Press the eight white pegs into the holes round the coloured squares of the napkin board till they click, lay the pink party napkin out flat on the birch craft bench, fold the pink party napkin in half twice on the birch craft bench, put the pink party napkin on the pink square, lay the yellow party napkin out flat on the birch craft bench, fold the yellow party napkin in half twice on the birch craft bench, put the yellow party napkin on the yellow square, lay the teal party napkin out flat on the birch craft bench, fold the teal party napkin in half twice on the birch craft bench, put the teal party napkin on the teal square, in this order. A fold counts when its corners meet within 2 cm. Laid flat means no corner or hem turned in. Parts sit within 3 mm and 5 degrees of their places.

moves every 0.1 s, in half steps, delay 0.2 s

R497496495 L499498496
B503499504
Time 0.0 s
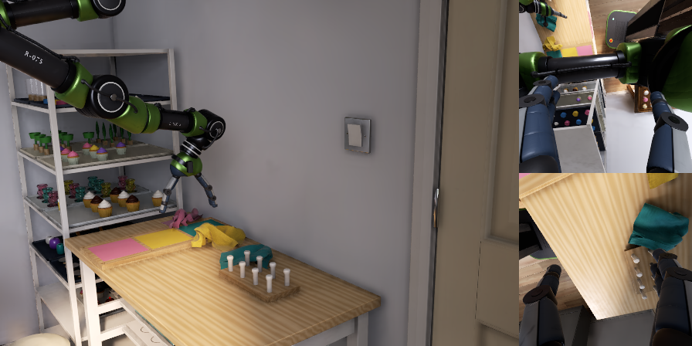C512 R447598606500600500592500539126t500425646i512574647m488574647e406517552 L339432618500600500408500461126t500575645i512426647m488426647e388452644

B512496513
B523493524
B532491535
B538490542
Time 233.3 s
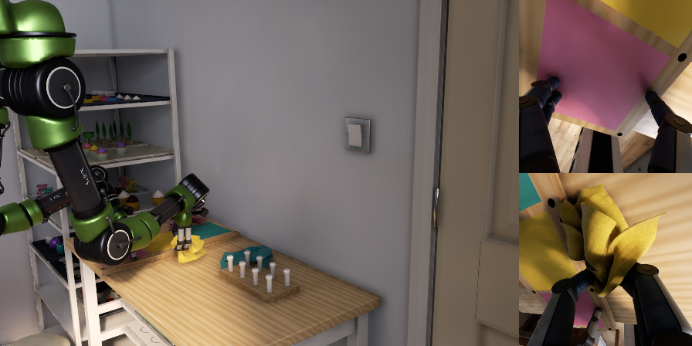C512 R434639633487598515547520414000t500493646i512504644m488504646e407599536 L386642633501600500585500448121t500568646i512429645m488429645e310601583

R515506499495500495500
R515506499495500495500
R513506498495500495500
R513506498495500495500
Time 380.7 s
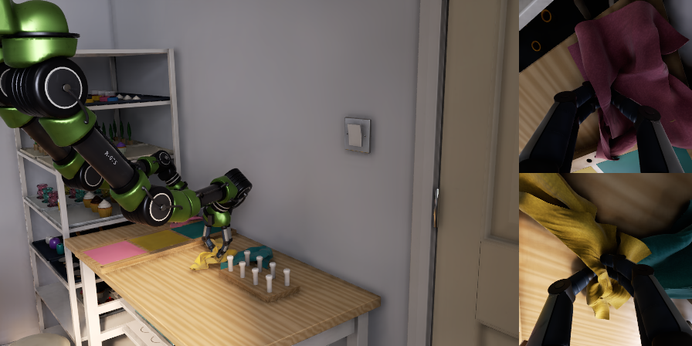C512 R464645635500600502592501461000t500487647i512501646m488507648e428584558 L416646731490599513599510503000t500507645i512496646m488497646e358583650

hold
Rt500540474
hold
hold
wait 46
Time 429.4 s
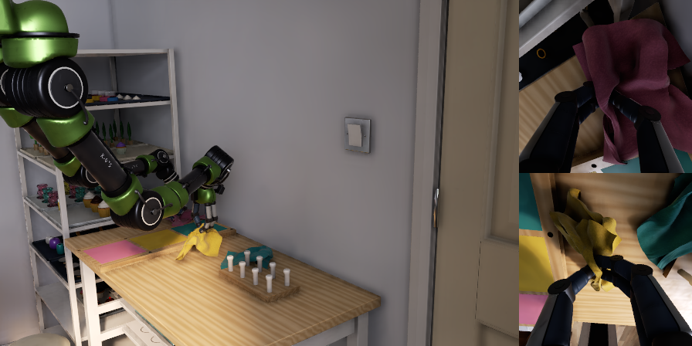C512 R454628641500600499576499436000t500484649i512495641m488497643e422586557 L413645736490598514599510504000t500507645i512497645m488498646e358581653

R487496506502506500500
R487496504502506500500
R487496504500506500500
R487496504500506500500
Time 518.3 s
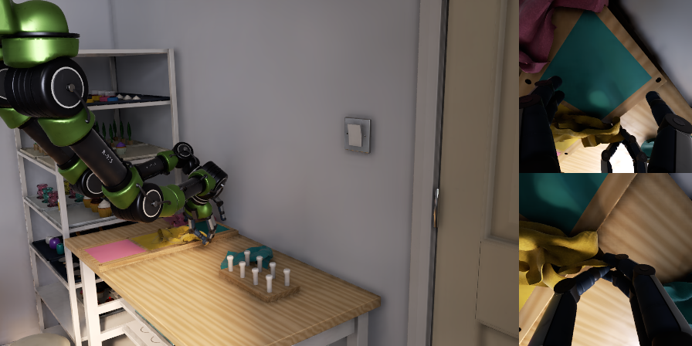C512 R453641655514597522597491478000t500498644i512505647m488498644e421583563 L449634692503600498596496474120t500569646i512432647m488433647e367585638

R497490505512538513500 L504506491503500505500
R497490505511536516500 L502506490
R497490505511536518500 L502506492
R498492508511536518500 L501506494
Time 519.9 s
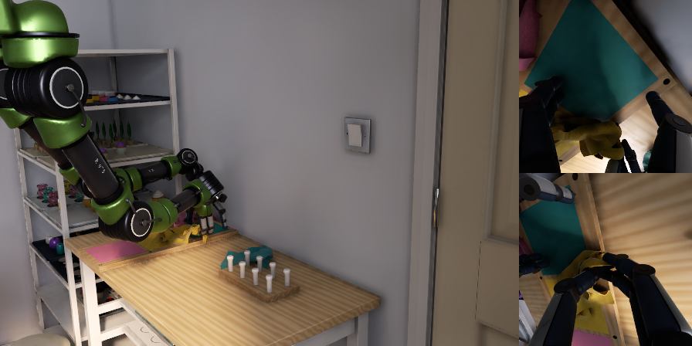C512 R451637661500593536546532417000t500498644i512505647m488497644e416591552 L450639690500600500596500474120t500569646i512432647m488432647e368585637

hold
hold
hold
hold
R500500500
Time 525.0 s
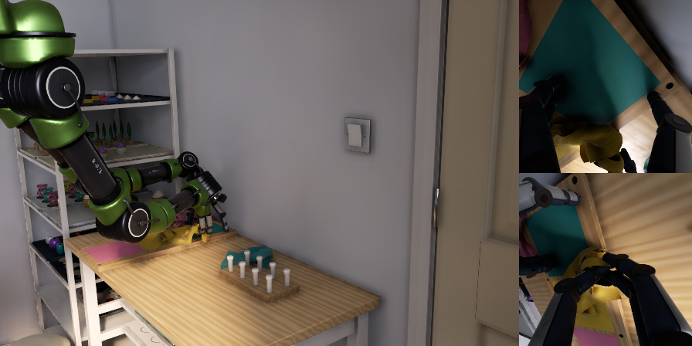C512 R450636662499593538541535416000t500498644i512505648m488497644e416592551 L450642690500600501597501474123t500571646i512431646m488430646e369584637

R495496513 Lt500488503i500511503m500511503
R493498513 Lt500486503i500513503m500513503
R493498513 Li500513503
R493498513 Lt500489503i500512503m500512503
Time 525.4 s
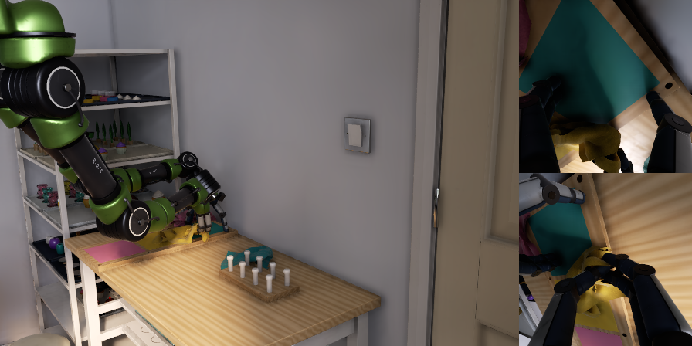C512 R449635663499593538541535416000t500498644i512505648m488497644e416591552 L451642690500600501597500474123t500569646i512430646m488429646e369584637

L494538499t500491502i500510503m500511503
Lt500493502i500509503m500509503
Lt500495502i500508503m500508503
Lt500496501i500507502m500507502
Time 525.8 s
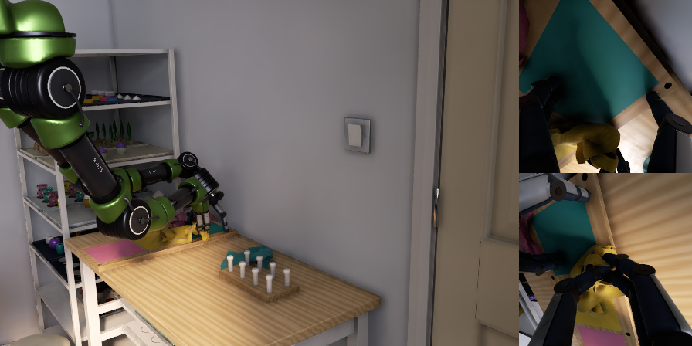C512 R448634665499593538541535416000t500498644i512505648m488497644e415591553 L451642690500600501597500474123t500569645i512429645m488428645e369585637

Lt500497501i500506502
Lt500498501i500505502m500506502
hold
Lt500498501m500505502
R503504507 Lt500499501
Li500504502
R503504507
Lt500499500
Lt500498501i500505502
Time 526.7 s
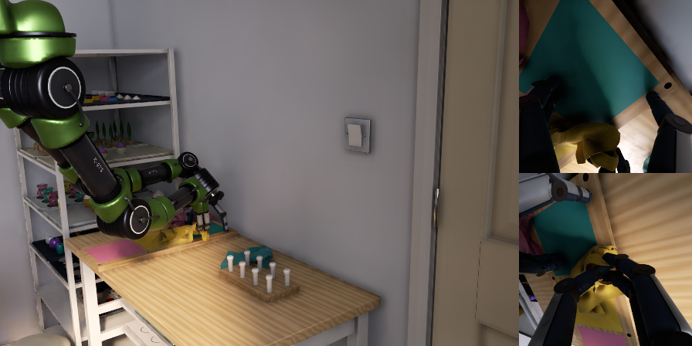C512 R448634665499593538541535416000t500498644i512505648m488497644e416590554 L451642690500600501597500474123t500569646i512429645m488428645e369585637

Lm500506502
Lt500498501
Lm500505502
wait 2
Lt500499501
R502500502
R502498502
R502496502 Lt500498501m500506502
R502496502 Lt500496501i500507502m500507502
Lt500495501m500508502
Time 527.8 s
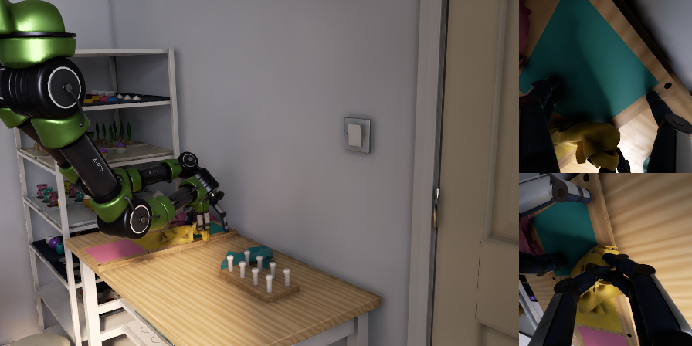C512 R448634665499593538541535416000t500498644i512505648m488497644e416590554 L451642690500600501597500474123t500569646i512429646m488428645e369585637

hold
Lm500507502
Lt500496501i500506502
Lt500497501m500506502
Lt500498501i500505502
Lm500505502
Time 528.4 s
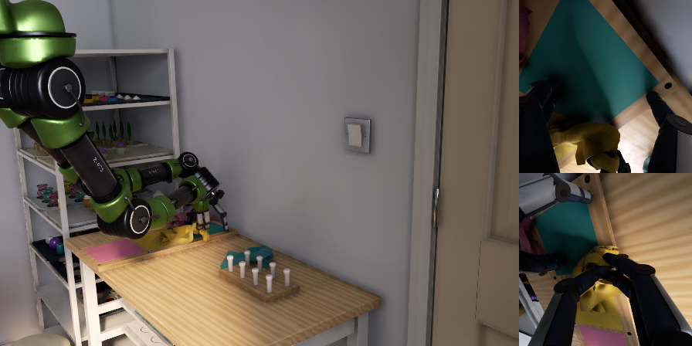C512 R448633665499593538541535416000t500498644i512505648m488497644e416590554 L451642690500600501597500474123t500569645i512429645m488428645e369585637

hold
Lt500499501
Li500504502
R502500502
R502498502
R502496502
R502496502
R502496502
hold
R502498502
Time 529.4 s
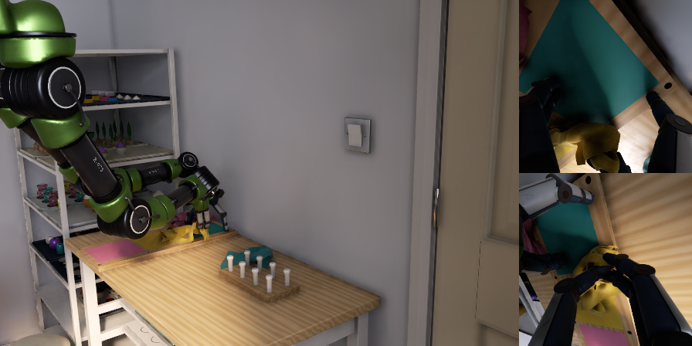C512 R448633665499593538541535416000t500498644i512505648m488497644e416590554 L451642690500600501597500474123t500569645i512429645m488428645e369585637

hold
hold
hold
hold
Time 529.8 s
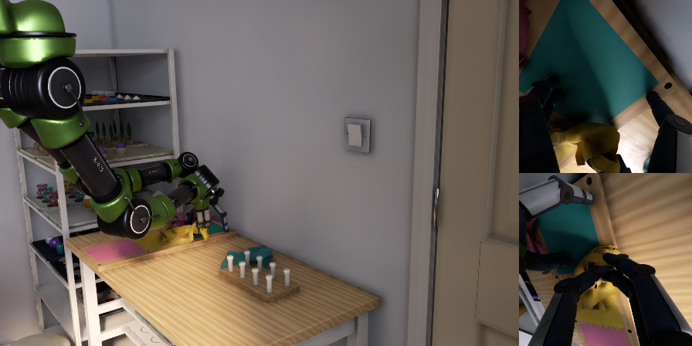C512 R448632665499593538541535416000t500498644i512505648m488497644e416590554 L451642690500600501597500474123t500569645i512429645m488428645e369585637

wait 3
R502500502
R502498502
R502496502
R501496504
R501496504
hold
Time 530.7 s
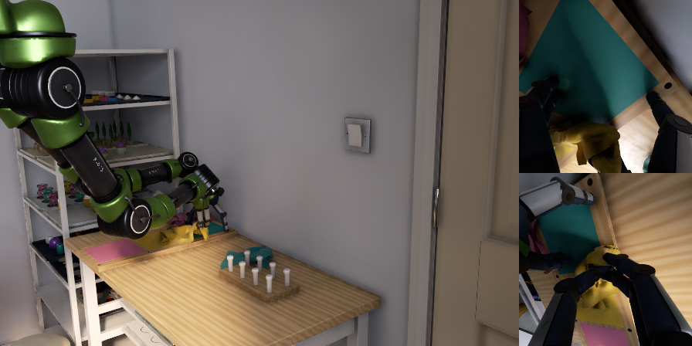C512 R448631665499593538541535416000t500498644i512505648m488497644e416590554 L451642690500600501597500474123t500569645i512429645m488428645e369585637

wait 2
R502500502
R502498502
R502496502
R502496502
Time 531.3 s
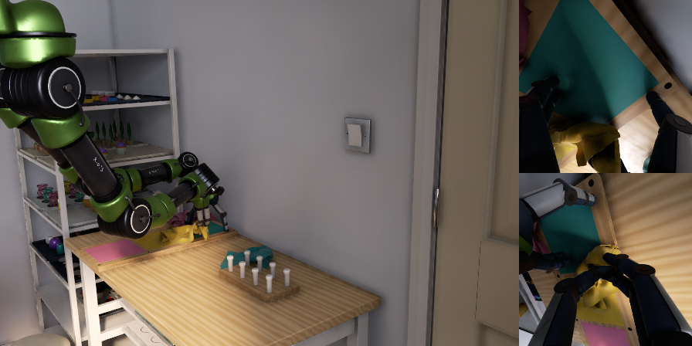C512 R448630666499593538541535416000t500498644i512505648m488497644e416590554 L451642690500600501597500474123t500569645i512429645m488428645e369585637

R502496502
R502496502
R502496502
hold
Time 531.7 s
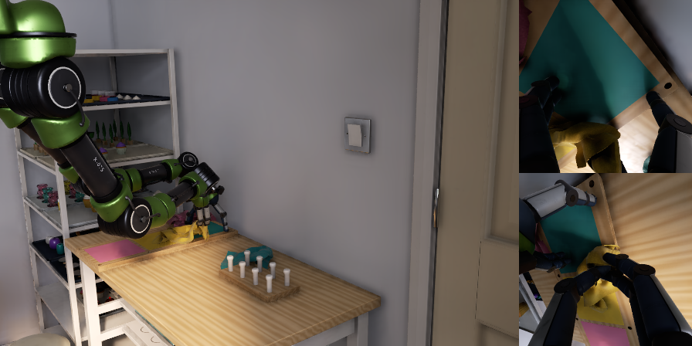C512 R449630665499593538541535416000t500499643i512505648m488497644e416590554 L451642690500600501597500474123t500569645i512429645m488428645e369585637

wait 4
R500498502t500528480
R500496502
R500496502
R500494502
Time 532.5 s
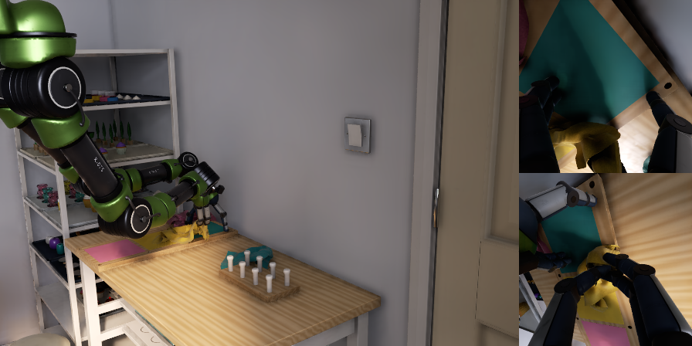C512 R449629665499593538541535416000t500499643i512505648m488497644e416590554 L451642690500600501597500474123t500569645i512429645m488428645e369585637

R500492502
R502492502
hold
hold
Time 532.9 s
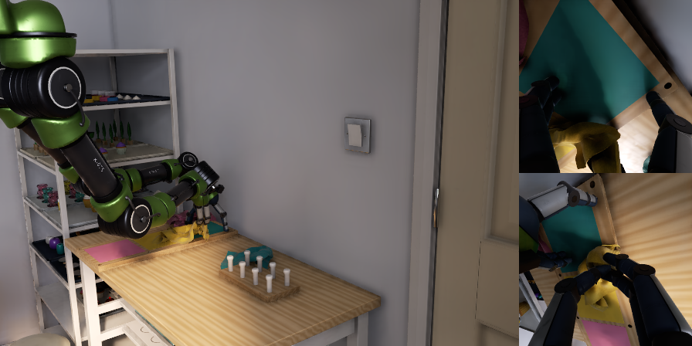C512 R448629665499593538541535416000t500499643i512505648m488497644e416590554 L451642690500600501597500474123t500569645i512429645m488428645e369585637

hold
Rm500481488
R500496502
hold
R502494502
R502492502i500470481
hold
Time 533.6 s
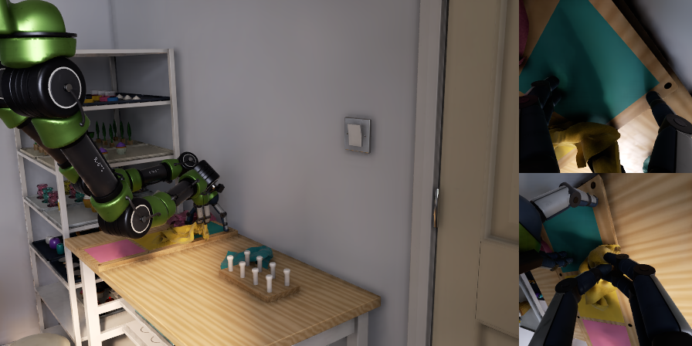C512 R449628665499593538541535416000t500500643i512506648m488497644e416590554 L451642690500600501597500474123t500569645i512429645m488428645e369585637

R500494500
hold
R500494502
R502494502
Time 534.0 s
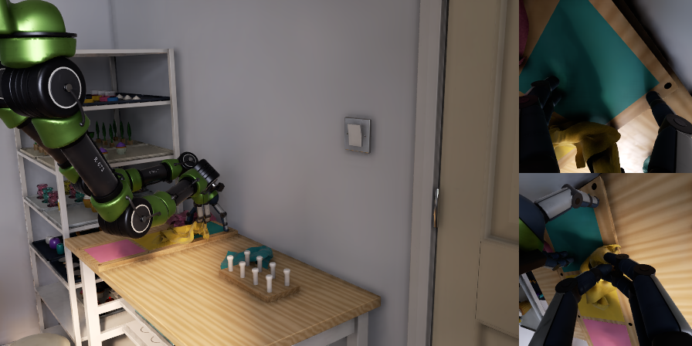C512 R449627665499593538541535416000t500501643i512506649m488496643e416590554 L451642690500600501597500474124t500569645i512428645m488428645e369585637

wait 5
R500494500
R500492500
R502492502
R502490502
R502488502
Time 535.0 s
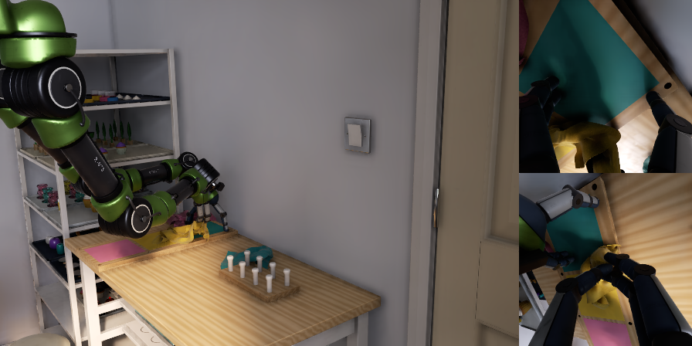C512 R449627665499593538541535416000t500501642i512507649m488496643e416590554 L451642690500600501597500474124t500569645i512428645m488428645e369585637

R500488500
hold
Rt500524482
hold
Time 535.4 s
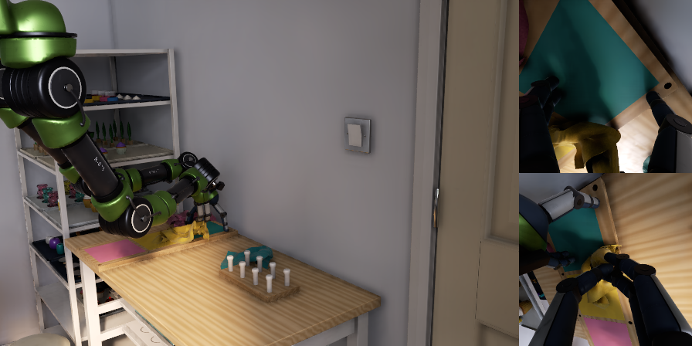C512 R449626666499593538541535416000t500502642i512507649m488496643e416590555 L451642690500600501597500474124t500569645i512428645m488428645e369585637

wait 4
R500490502
hold
R500488500
hold
R500488500
hold
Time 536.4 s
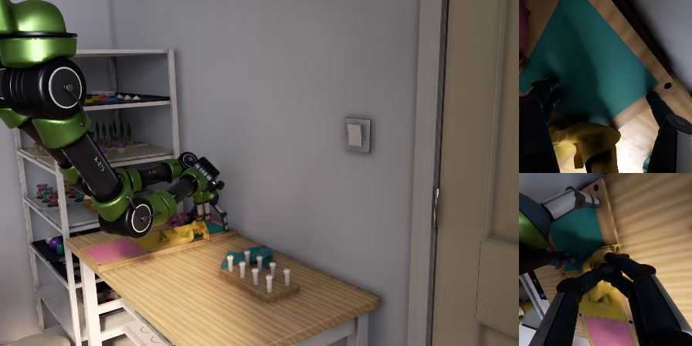C512 R449626666499593538541535416000t500503642i512507649m488495643e416590555 L451642690500600501597500474124t500569645i512428645m488428645e369585637

R502488500
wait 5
R500488500
hold
R498486500
R500486500
R500486500
R500486500
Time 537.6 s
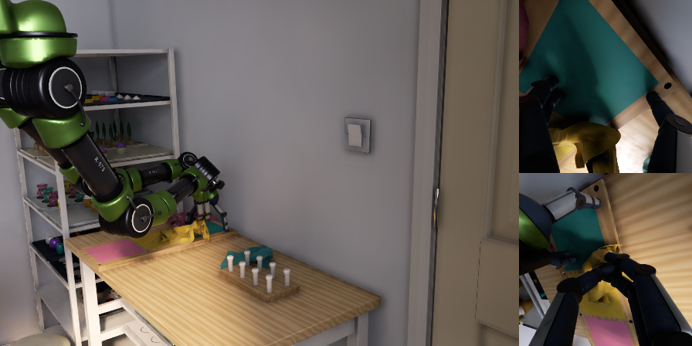C512 R449625666499593538541535416000t500503641i512507649m488495643e416590555 L451642690500600501597500474124t500569645i512428645m488428645e369585637

R500486500
hold
R500488500498500500500
hold
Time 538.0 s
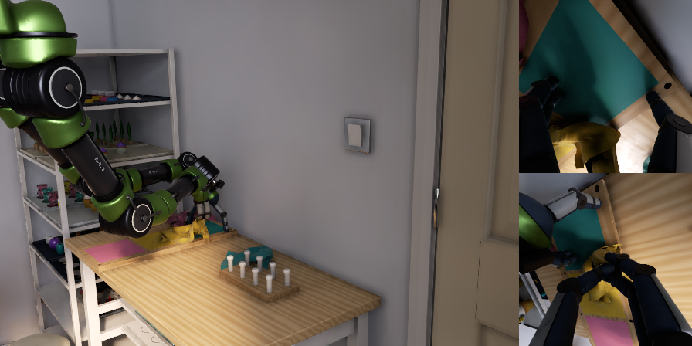C512 R449625666499593538541535416000t500504641i512507649m488495643e416590555 L451642690500600501597500474124t500569645i512428645m488428645e369585637

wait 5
R500488498
R502486498
hold
R500486498
R500484498i500468480
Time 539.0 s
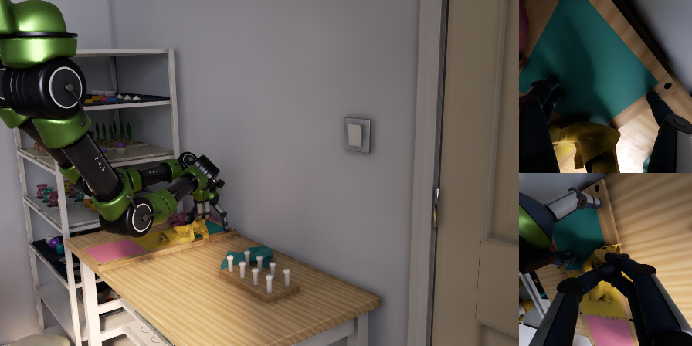C512 R449625666499593537541534416000t500504641i512507649m488495643e416590555 L451642690500600501597500474124t500569645i512428645m488428645e369585637

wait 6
R500484500
hold
R500482500
R500482498
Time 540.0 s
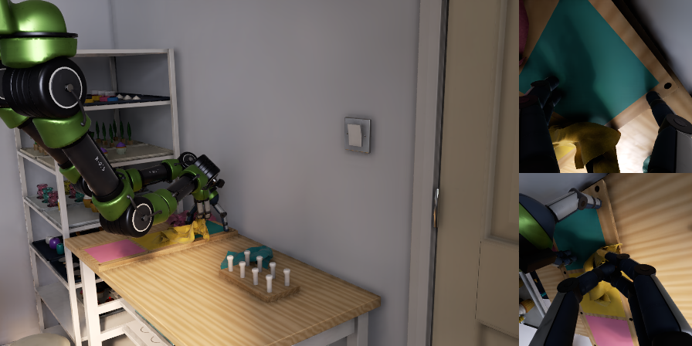C512 R449624666499593537541534416000t500504641i512508649m488494643e416590555 L451642690500600501597500474124t500569645i512428645m488428645e369585637

R500482498
R500482498
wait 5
R500482498
R500480498
hold
R500478498
hold
R502478498
R502478498i500466479
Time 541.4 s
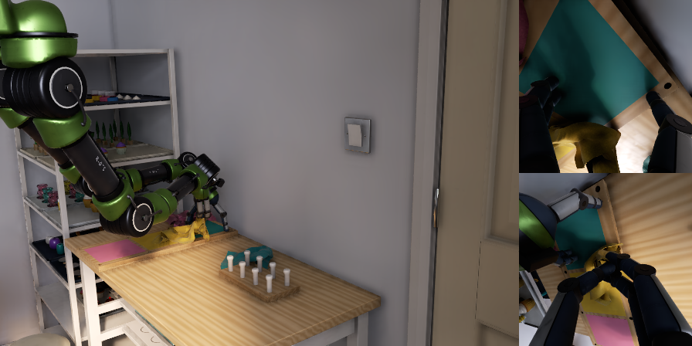C512 R449624666498593537541534416000t500505641i512509650m488494642e416590555 L451642690501600501597500474124t500569645i512428645m488428645e369585637

hold
hold
hold
hold
hold
R500480498
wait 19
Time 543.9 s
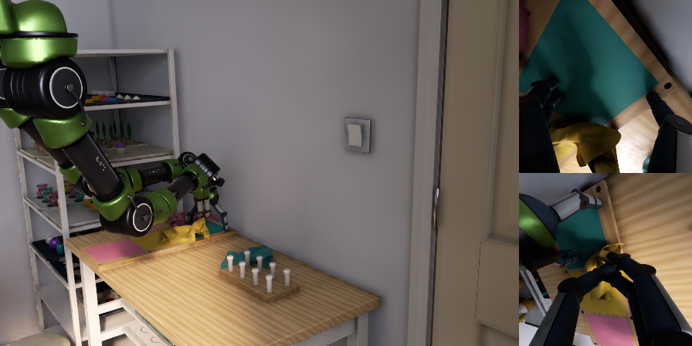C512 R449623666498593537541535416000t500505641i512510650m488494642e416589555 L451642690501600501597500474124t500569645i512428645m488428645e369585637

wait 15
Rt500521484
hold
hold
R501490496
R501498496
R501506496
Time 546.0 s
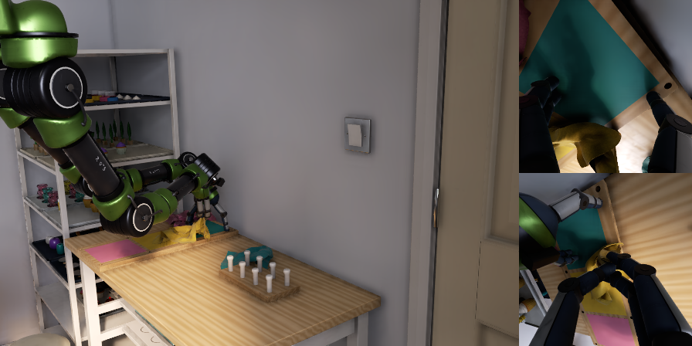C512 R449623666498593537541535416000t500506640i512510651m488494642e416589555 L451642690500600501597500475124t500569645i512428645m488428645e369585637

R499512496
R499518496
R499522496
R500526498
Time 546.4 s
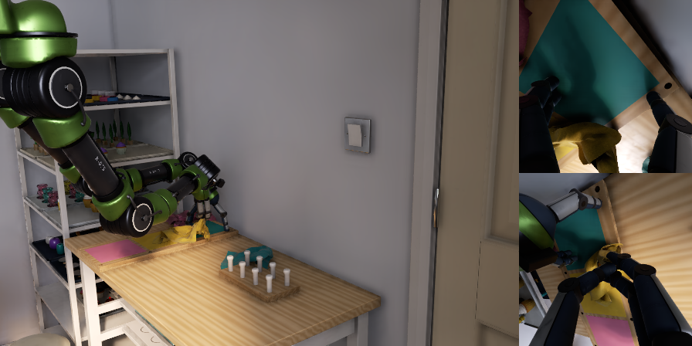C512 R449624666499593538541535416000t500506640i512510650m488494642e416590555 L451642690500600501597500475124t500570645i512428645m488428645e369585637

R500530498
R500530500
R500528500
R500520500
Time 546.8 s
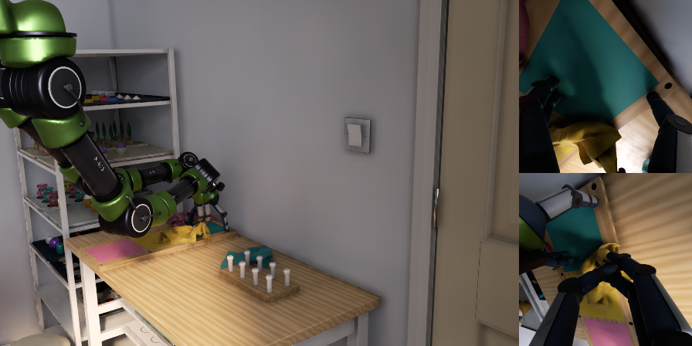C512 R449628666499593538541535416000t500506640i512510650m488494642e416590555 L451642690500600501597500475124t500570645i512429645m488428645e369584637

hold
hold
hold
hold
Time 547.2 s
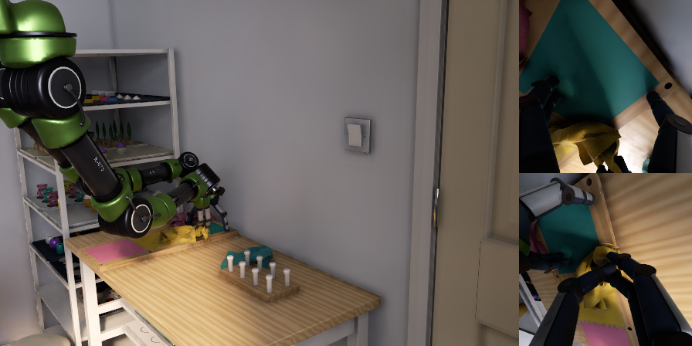C512 R449631665499593537541534416000t500506640i512510650m488494642e416590554 L451642690500600501597500475124t500570645i512429645m488428645e369584637

R500502502
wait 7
R500504500498494498500
R499506496499488494500
R499510494498480491500
R498512489496476489500
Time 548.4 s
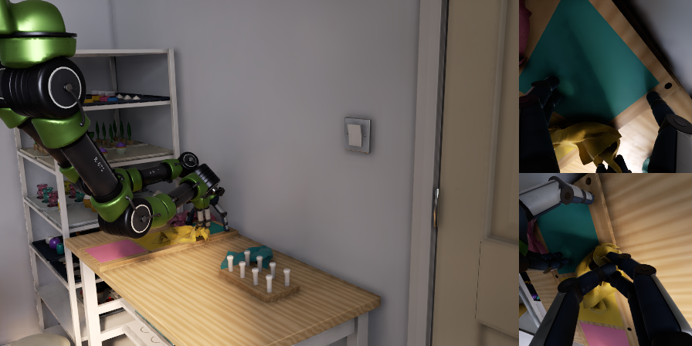C512 R449631665499593537542534416000t500506640i512510650m488493642e416590554 L451642690500600501597500475124t500570645i512429645m488428645e369584637

R498512489494472487500
R498512489493472486500
R498512491493470486500
R498514491494470487500
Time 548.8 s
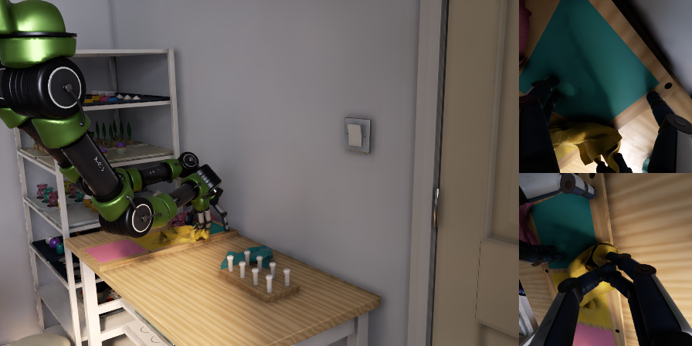C512 R448633664500594535554530421000t500506640i512510650m488493642e417590555 L451642690500600501597500475124t500570645i512429645m488428645e369584637

R498514491494470487500
R496516489494470487500
R498514491494470487500
R498514491493470486500
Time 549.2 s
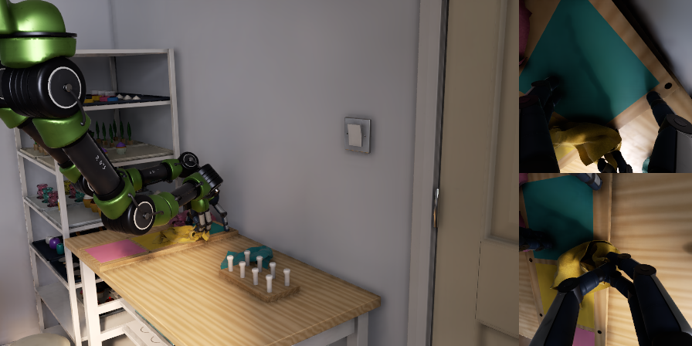C512 R448635662502595533569522431000t500506640i512510650m488493642e418588556 L451642690500600501597500475124t500570645i512429645m488428645e369584637

R500516492492470488500
R500516492492470488500
R500516492492470490500
R500518492492470490500
